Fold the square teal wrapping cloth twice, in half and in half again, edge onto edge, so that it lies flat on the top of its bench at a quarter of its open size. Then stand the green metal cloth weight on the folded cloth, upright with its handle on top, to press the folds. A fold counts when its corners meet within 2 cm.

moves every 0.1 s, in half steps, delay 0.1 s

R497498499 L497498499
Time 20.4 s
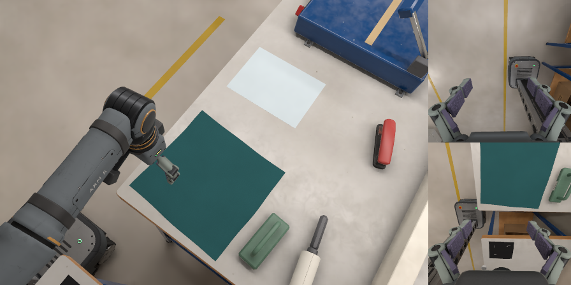C566 R469679320500600500581500441106e425618251 L307700432500600500581500441106e243611392

R497492499 L497492499
R497478499e499478503 L497478499e502480499
R499460496e499462503 L497462499e502462499
R499448496e499450503 L497450497e503450501
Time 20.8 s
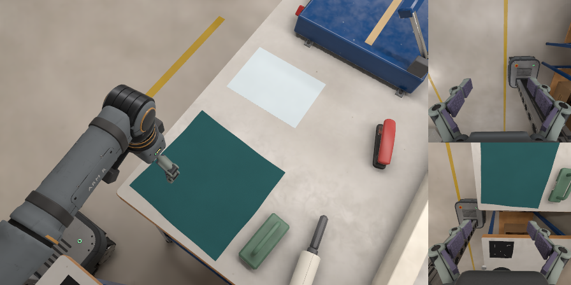C566 R469677320500600500581500441106e425617252 L307697432500600500581500441106e243610392

R497448497e499448503 L497450497e504448501
R497458499e503454501 L497458499e503452503
R497474499e503470501 L497474499e504468505
hold
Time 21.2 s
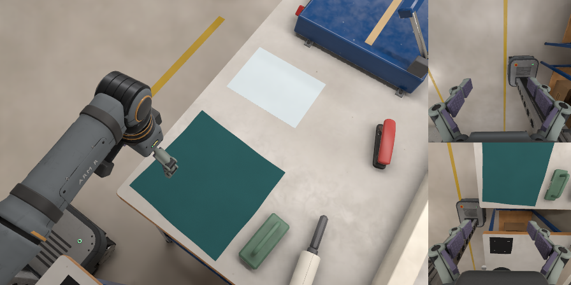C566 R469668320500600500581500441106e425608251 L307689432500600500581500441106e243601392

hold
hold
hold
hold
hold
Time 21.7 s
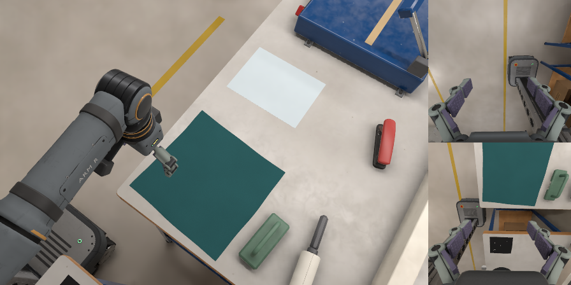C566 R469667320500600500581500441106e425607251 L307688432500600500581500441106e243600392

R503498497502500499500
R516496496505500496500
R537492491510500492500
R563488486514500486500
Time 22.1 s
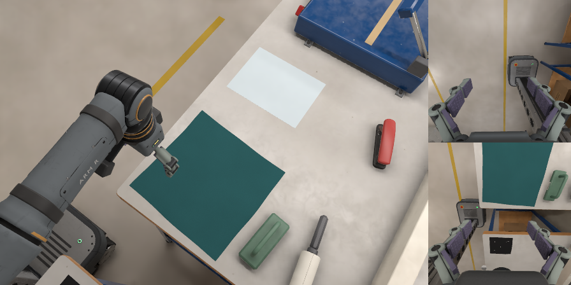C566 R470667320501600501581500441106e425607251 L307688432500600500581500441106e243600392

R589488475521502482500
R607492466524504479500
R620502457525506476500
R630516447524508477500
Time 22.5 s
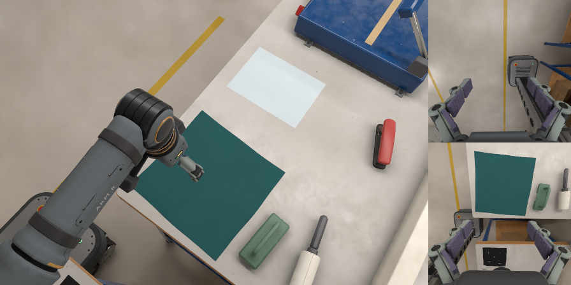C566 R485666316510599513580500440106e428618246 L307688432500600500581500441106e243600392

R630536443522510477500
R624560443519512481500e524624508
R610586450514512485500e523632524
R593610464509512488500e521626541
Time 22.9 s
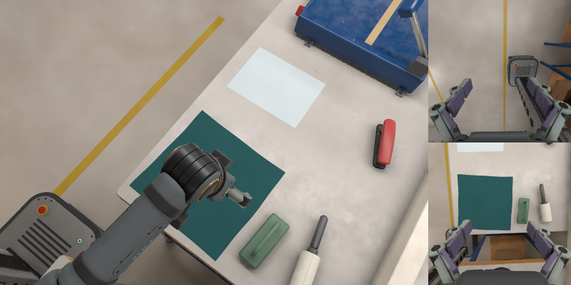C566 R510671306523593527577499436106e433639244 L307688432500600500581500441106e243600392

R572626483e518616557
R550632503499506498500
R529630521496502501500
R512622534493498505500
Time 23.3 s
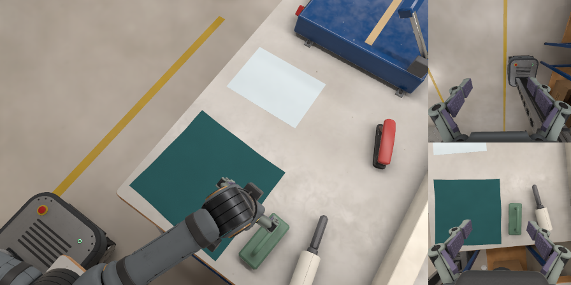C566 R525694302528591530574500432106e436660253 L307688432500600500581500441106e243600392

R500606540493494505500 L496500499
R493584541493494505500
R491562533494494502500
R491536522496496501500
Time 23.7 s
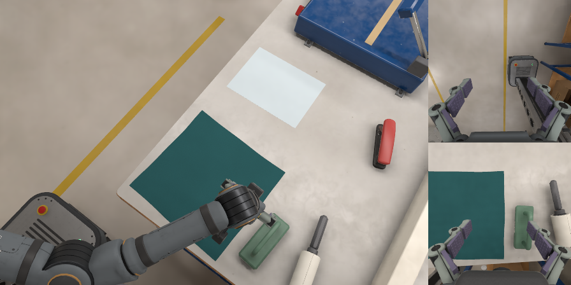C566 R526715308523593528575501434106e437672266 L307688432500600500581500441106e243600392

R491514512
hold
R496498499
hold
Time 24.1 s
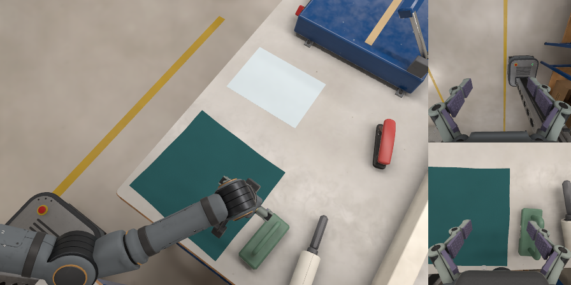C566 R525720312522594526577500436106e437675269 L307688432500600500581500441106e243600392

hold
hold
R497496499
R495494498
hold
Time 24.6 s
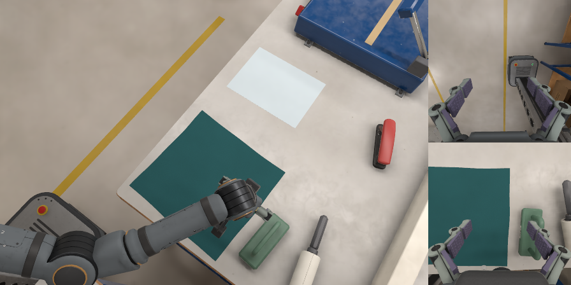C566 R525720312522594526577500436106e437675269 L307688432500600500581500441106e243600392

R495494498
hold
hold
hold
R497532499500500500461
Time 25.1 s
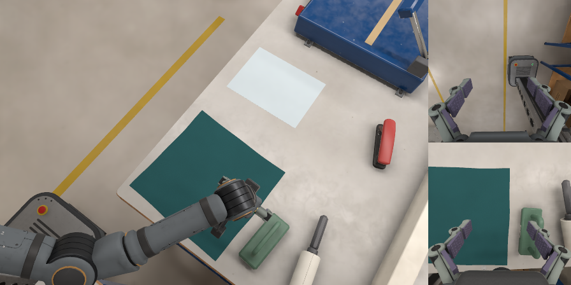C566 R525719311522594526577500436106e436675268 L307688432500600500581500441106e243600392

R499562496500502500460
R499580496498502501460
R501570497499502498460
R499554498499502498460
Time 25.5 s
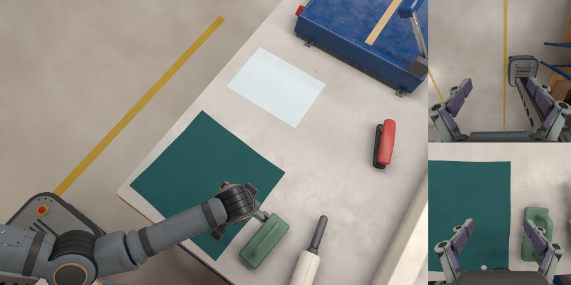C566 R525729311522594526576500435093e436677270 L307688432500600500581500441106e243600392

R497538499499500498469
R497520497500500500500
hold
hold
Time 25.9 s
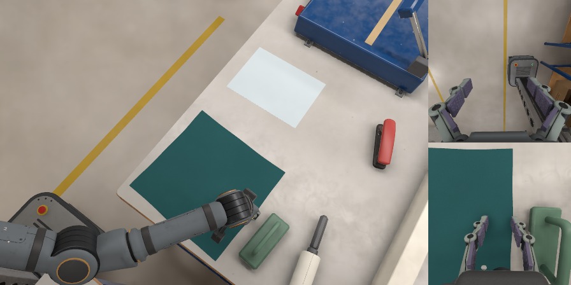C566 R526737311522594526576500435048e435679273 L307688432500600500581500441106e243600392

R496496501
hold
hold
hold
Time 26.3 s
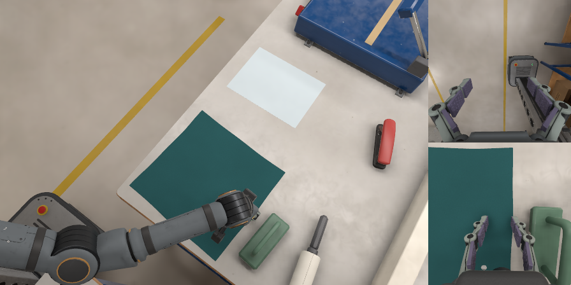C566 R526738311522594526576500435048e435680273 L307688432500600500581500441106e243600392

R497498499
R497502499
R497504499
R497506499
R497508499
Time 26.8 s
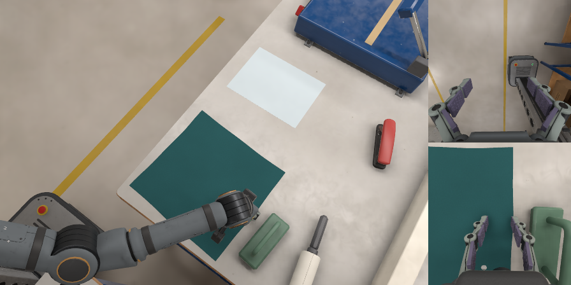C566 R526738311522594526576500435048e435680273 L307688432500600500581500441106e243600392

R497498499
hold
hold
hold
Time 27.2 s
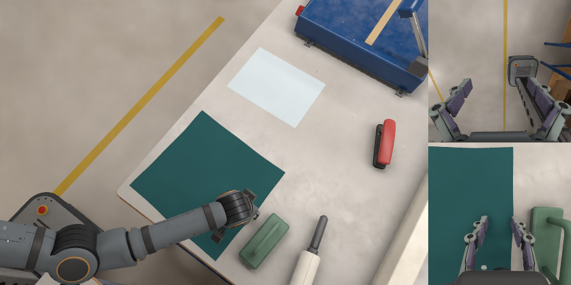C566 R526738311522594526576500435048e435680273 L307688432500600500581500441106e243600392

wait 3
R497500499
R496502499
hold
R496502499500500500490
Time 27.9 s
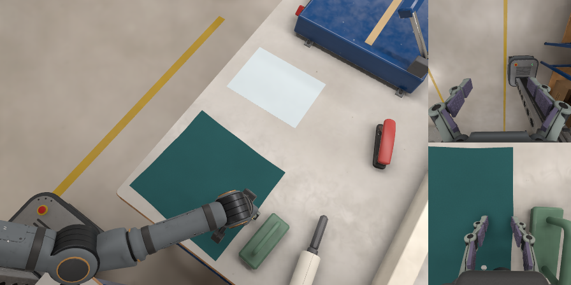C566 R526738311522594526576500435048e435680273 L307688432500600500581500441106e243600392

R494504502500500500490
R492504503500500500490
R491504505501500502490
R489504506501500502490
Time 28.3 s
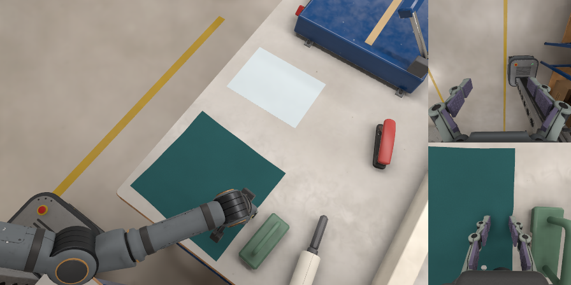C566 R525738311523594525576499435038e435680273 L307688432500600500581500441106e243600392

R487504507501500502490
R487506507500500500490
R489504506500500500490
R489504506501500502490
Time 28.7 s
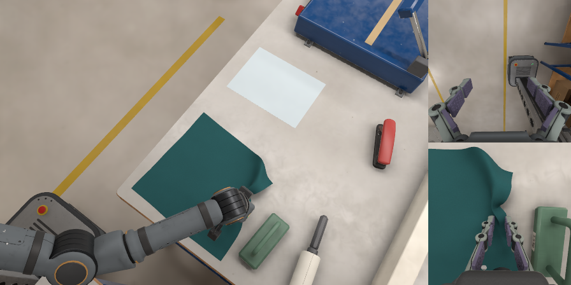C566 R523738313523594525576499435017e434681271 L307688432500600500581500441106e243600392

R489504506501500502492
R488504508501500502494
R488502508
R489502506
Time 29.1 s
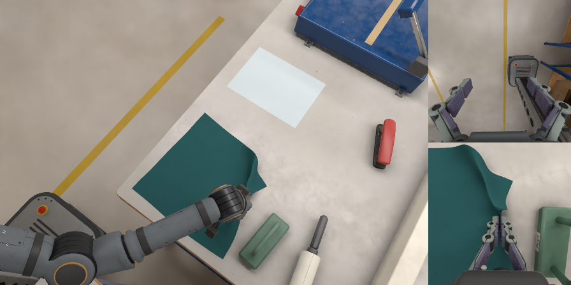C566 R522738314523594525576499435003e433682270 L307688432500600500581500441106e243600392

hold
R494504502
hold
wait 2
R489490506490500489500
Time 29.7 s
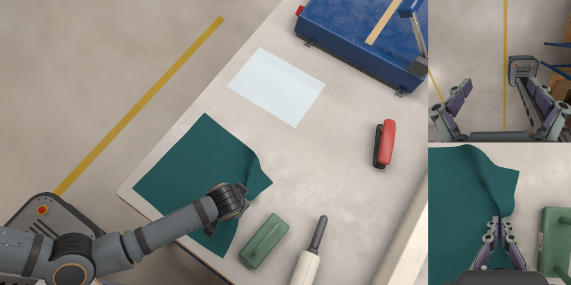C566 R521738315523594525576500435003e433682270 L307688432500600500581500441106e243600392

R480478516481500477500
R468470524474500469500
R463470528473500467500
R461476529471500468500
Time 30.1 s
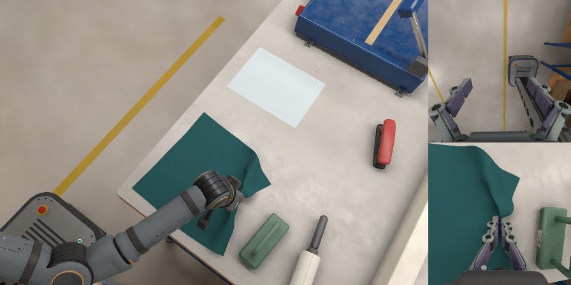C566 R518736317533593516575484436003e430685265 L307688432500600500581500441106e243600392

R464482530474500469500
R471488525478500474500
R477492519482500479500
R481494513485500482500
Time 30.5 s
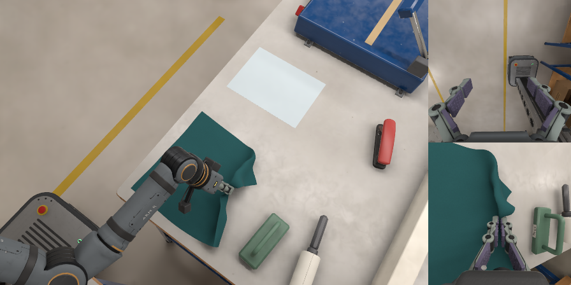C566 R512732323552586501569459440003e425691265 L307688432500600500581500441106e243600392

R481496511486500486500
R486498507492500490500
R493498505496500495500
hold
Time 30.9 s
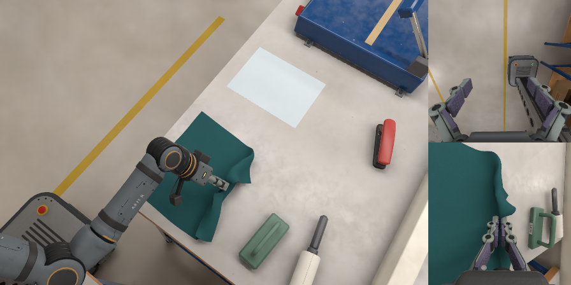C566 R509732325560580494565448444003e422696268 L307688432500600500581500441106e243600392

hold
hold
hold
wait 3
R497498499
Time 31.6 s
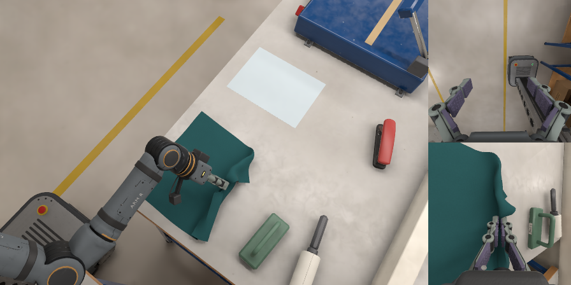C566 R509732325560580493564447445003e422697268 L307688432500600500581500441106e243600392

R489496506495500493500
R479496514490500489500
R471496521486502484500
R468498524486502484500
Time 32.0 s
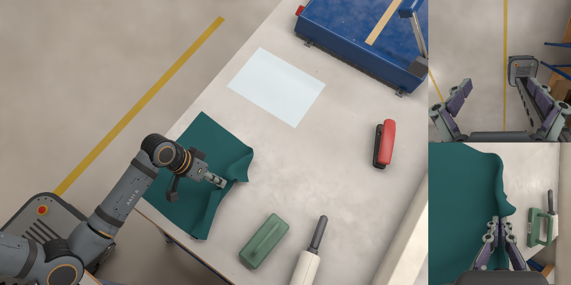C566 R507732327564577490562442447003e420699270 L307688432500600500581500441106e243600392

R457500534483500483500
R445502543483500483500
R437502550488500485500
R441502549
